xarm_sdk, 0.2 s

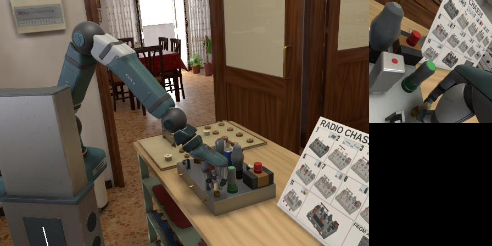R -35 -532 909, -1 0 -100, -19 -98 1, 4, tips 17 33 124, 16 59 126, 6 45 70. Base. Camera -944 -661 1422, 92 21 -32, 20 -98 -8
arm.set_servo_cartesian([-35.2, -532.2, 908.6, 179.7, 0.5, -11.0])
arm.set_gripper_position(33)
arm.move_thumb(17.1, 33.3, 124.3)
arm.move_index(15.7, 59.1, 125.6)
arm.move_middle(6.5, 45.0, 69.9)
base.move(0.0, 0.0, 0.0)

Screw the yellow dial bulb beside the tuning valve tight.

arm.set_servo_cartesian([-35.2, -531.9, 908.7, 179.7, 0.5, -11.0])
arm.set_gripper_position(88)
arm.move_thumb(18.1, 28.3, 124.3)
arm.move_index(15.7, 63.1, 124.6)
arm.move_middle(6.5, 44.9, 69.0)
